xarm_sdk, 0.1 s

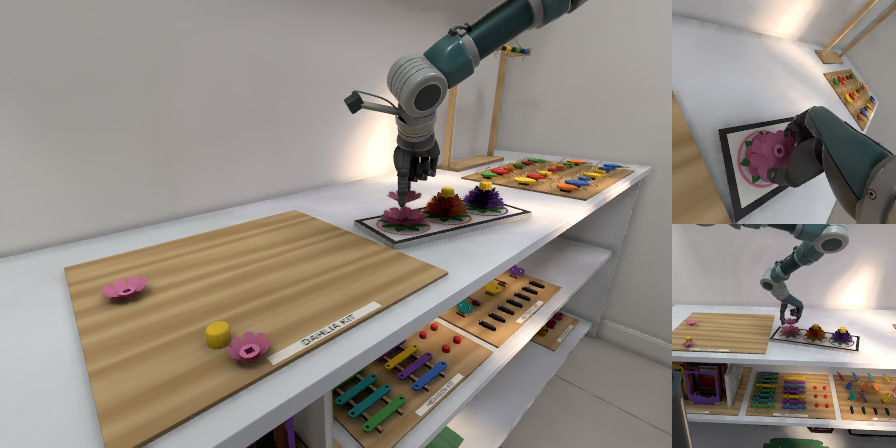R 370 -459 77, 2 2 -100, 29 -96 -2, 36, tips 15 10 125, 15 77 125, 6 44 68, -10 41 61, -21 40 55. Base. Camera 100 158 261, 54 -77 -35, -82 -57 -2
arm.set_servo_cartesian([369.6, -458.7, 77.5, -179.0, -1.3, 17.0])
arm.set_gripper_position(319)
arm.move_thumb(15.1, 9.5, 124.8)
arm.move_index(15.3, 77.4, 125.2)
arm.move_middle(6.3, 43.6, 68.4)
arm.move_ring(-9.7, 41.3, 60.9)
arm.move_little(-21.3, 40.3, 55.2)
base.move(0.0, 0.0, 0.0)

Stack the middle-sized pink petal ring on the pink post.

arm.set_servo_cartesian([368.8, -458.7, 72.7, -179.0, -1.3, 17.0])
arm.set_gripper_position(190)
arm.move_thumb(15.1, 13.9, 124.8)
arm.move_index(15.8, 73.3, 124.6)
arm.move_middle(6.3, 43.6, 68.3)
arm.move_ring(-9.8, 41.3, 61.2)
arm.move_little(-21.4, 40.0, 55.4)
